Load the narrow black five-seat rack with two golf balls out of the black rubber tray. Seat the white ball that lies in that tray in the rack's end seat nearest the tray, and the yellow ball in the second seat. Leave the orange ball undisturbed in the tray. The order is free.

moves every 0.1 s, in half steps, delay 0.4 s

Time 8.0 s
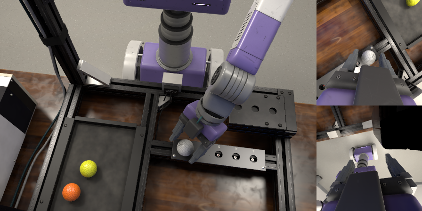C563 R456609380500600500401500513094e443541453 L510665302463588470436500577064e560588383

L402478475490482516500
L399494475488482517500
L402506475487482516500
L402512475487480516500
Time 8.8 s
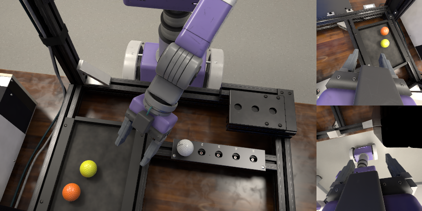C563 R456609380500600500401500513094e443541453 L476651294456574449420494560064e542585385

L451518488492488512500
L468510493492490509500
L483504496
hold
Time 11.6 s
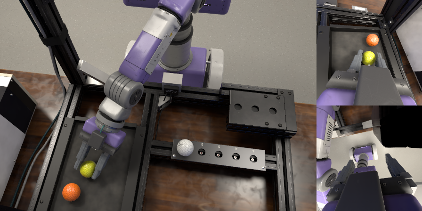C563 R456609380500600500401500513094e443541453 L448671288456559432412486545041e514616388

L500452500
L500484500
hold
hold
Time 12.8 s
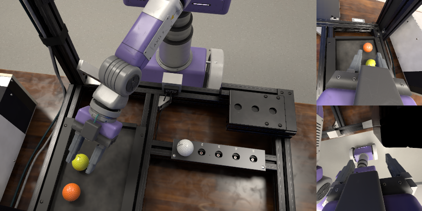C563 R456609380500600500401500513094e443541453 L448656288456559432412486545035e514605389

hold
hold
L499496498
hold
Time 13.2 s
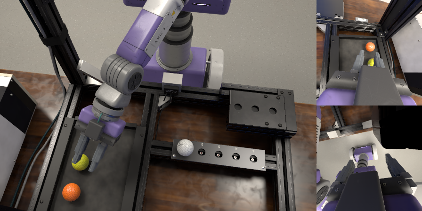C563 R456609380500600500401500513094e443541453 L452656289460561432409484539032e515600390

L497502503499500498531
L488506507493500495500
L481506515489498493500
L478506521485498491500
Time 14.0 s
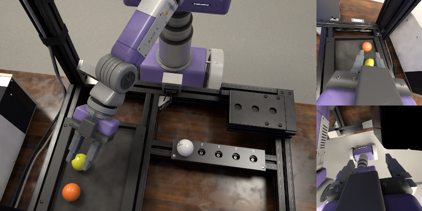C563 R456609380500600500401500513094e443541453 L447657289458558430411489544032e511603391

hold
hold
L500528500
L501552502
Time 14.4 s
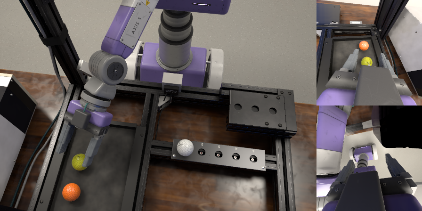C563 R456609380500600500401500513094e443541453 L443658293462552423410499543063e502602398

L502558499
L500546497
L500534500
L498518501
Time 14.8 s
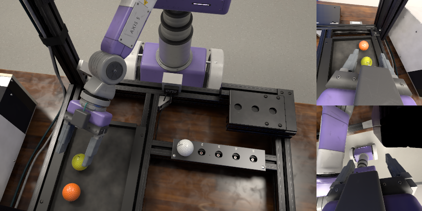C563 R456609380500600500401500513094e443541453 L443659293462551423410499543063e502604398

L498508501
hold
hold
L500500500500500500469
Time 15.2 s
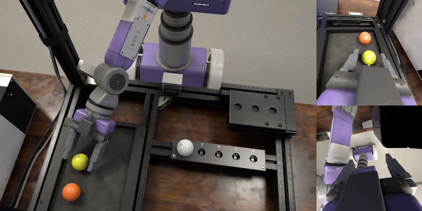C563 R456609380500600500401500513094e443541454 L443671293463552423410499543063e501612398

hold
L502500499
hold
hold
hold
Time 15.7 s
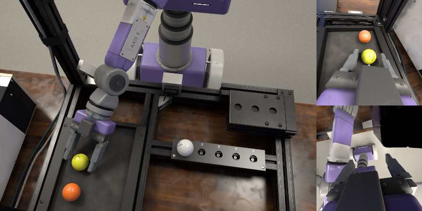C563 R456609380500600500401500513094e443541453 L443672293462552423410499543063e501613398

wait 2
L500488500
L500474500
L498456501
L500444500
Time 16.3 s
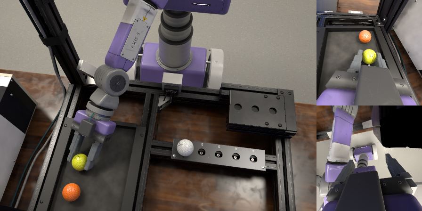C563 R456609380500600500401500513094e443541453 L443672293462552423410499543041e501613398

L502444499
L503454500
L500474500
hold
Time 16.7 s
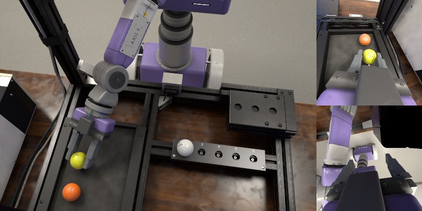C563 R456609380500600500401500513094e443541453 L443667293462551423410499543041e501609398

L502500499
hold
L503498500
L520498502502506493500
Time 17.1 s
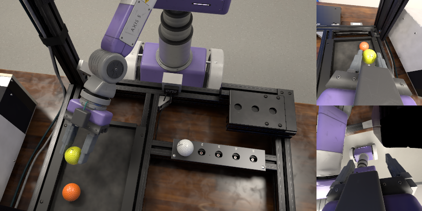C563 R456609380500600500401500513094e443541453 L443657293462552423410499543041e502601398

L539496504505512488500
L559492506509520482500
L573488507509524480500
L582482508509526477500
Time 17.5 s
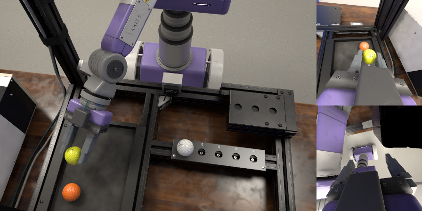C563 R456609380500600500401500513094e443541453 L444657293462552423410499543041e502601398

L586478510509528477500
L590476509511528478500
L594478508511526478500
L593478509509526477500
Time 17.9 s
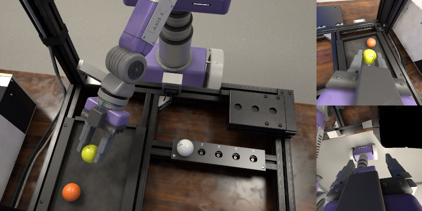C563 R456609380500600500401500513094e443541454 L456655294460560431417508555041e516590392

L590482511511528475500
L591486510511526475500
L594492510511526478500
L596498509511526478500
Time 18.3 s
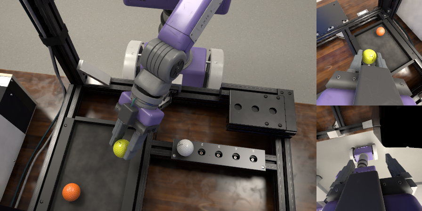C563 R456609380500600500401500513094e443541454 L475651296459572444432517571041e539582387

L596506509509526477500
L591520510509526477500
L586536510509524477500
L566552508509524477500
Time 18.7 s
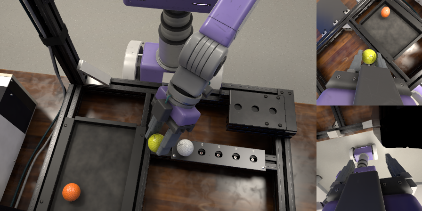C563 R456609380500600500401500513094e443541453 L495647298463582457451522585041e555581386

L542562507509522480500
L519558505507518484500
L510548502505514488500
L503536500502508493500
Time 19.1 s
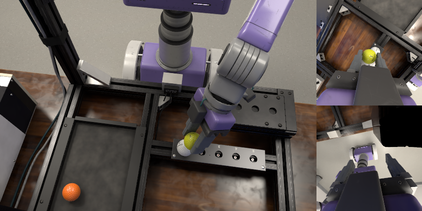C563 R456609380500600500401500513094e443541453 L516651300471591470473522594041e563583385

L500526500502502496500
L500516500500500497500
L498510501
hold
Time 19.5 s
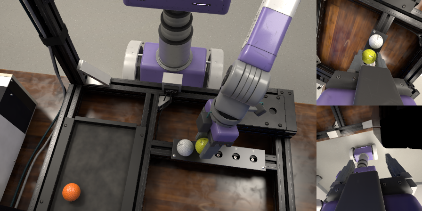C563 R456609380500600500401500513094e443541453 L522663301478595478489519597041e561591382

hold
L500500500
hold
L500500500500500500521
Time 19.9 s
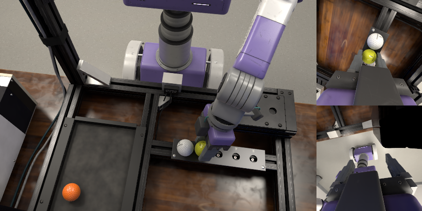C563 R456609380500600500401500513094e443541453 L522668301481596480491519598041e560593381

hold
hold
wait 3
L500498500
L500484500
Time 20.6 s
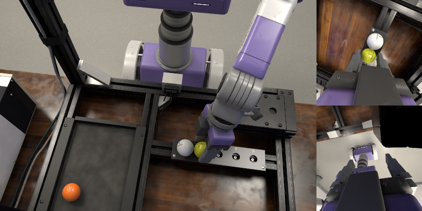C563 R456609380500600500401500513094e443541453 L522668302481596480491519598056e560593381

L498464501
L498436507
L498416510
L501410517
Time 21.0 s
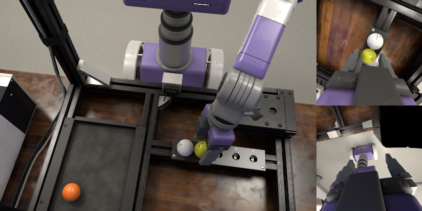C563 R456609380500600500401500513094e443541453 L522668302481596480491519598062e560593381

L502416524
L506436529
L506458526
L506482516
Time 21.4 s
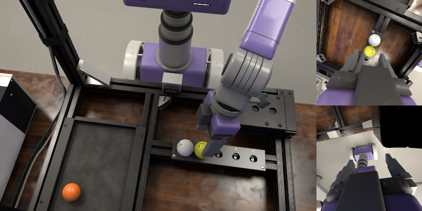C563 R456609380500600500401500513094e443541453 L522653303481596479491519598062e560586384

L501496504
hold
hold
hold
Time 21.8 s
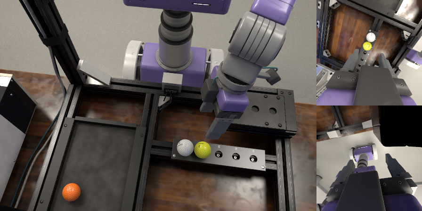C563 R456609380500600500401500513094e443541453 L523640309481596479491519598062e563576389

hold
hold
hold
hold
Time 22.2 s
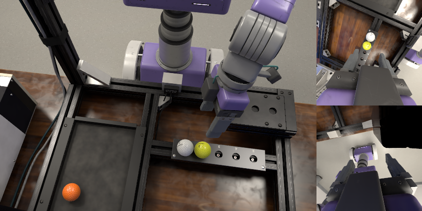C563 R456609380500600500401500513094e443541453 L523640309481596480491519598062e563575389

hold
hold
hold
hold
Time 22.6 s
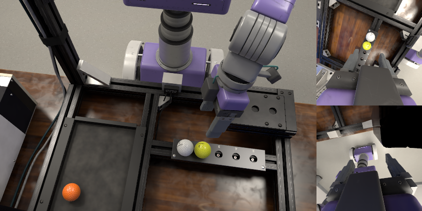C563 R456609380500600500401500513094e443541453 L523640309481596480491519598062e563575389

hold
hold
hold
hold
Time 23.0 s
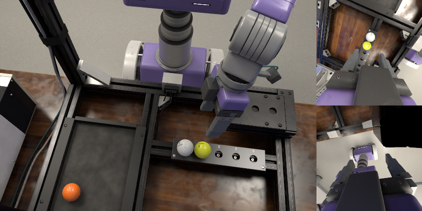C563 R456609380500600500401500513094e443541453 L523640309481596480491519598062e563575389

done
